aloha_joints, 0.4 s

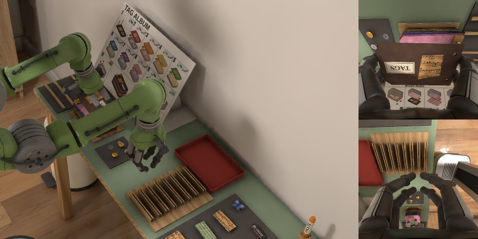R joints 1 -25 82 46 133 130 -52, 476 -204 161, 0 1 -100, -100 -7 0, 7, tips 19 -12 146, 18 12 147, -18 12 147, -18 -12 147. L joints -10 -10 26 94 37 -116 -40, 493 133 103, 27 -2 -96, -2 100 -2, 126, tips 19 83 140, 18 -83 141, -18 -83 141, -18 84 140. Torso joints 789. Base. Camera -11 -1001 1239, 43 58 -70, 84 -53 8
[-0.173, -0.183, 0.462, 1.647, 0.648, -2.029, -0.701, 1.00, 0.019, 0.083, 0.140, 0.018, -0.083, 0.141, -0.018, -0.083, 0.141, -0.018, 0.084, 0.140, 0.019, -0.435, 1.438, 0.802, 2.325, 2.273, -0.911, 0.06, 0.019, -0.012, 0.146, 0.018, 0.012, 0.147, -0.018, 0.012, 0.147, -0.018, -0.012, 0.147, 0.789, 0.000, 0.000, 0.000]

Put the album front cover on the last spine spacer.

[-0.122, -0.026, 0.525, 1.362, 0.862, -2.345, -0.517, 1.00, 0.019, 0.081, 0.142, 0.018, -0.078, 0.142, -0.018, -0.077, 0.143, -0.018, 0.078, 0.143, 0.017, -0.446, 1.438, 0.816, 2.326, 2.265, -0.904, 0.06, 0.019, -0.012, 0.146, 0.018, 0.011, 0.147, -0.018, 0.012, 0.147, -0.018, -0.012, 0.147, 0.789, 0.000, 0.000, 0.000]
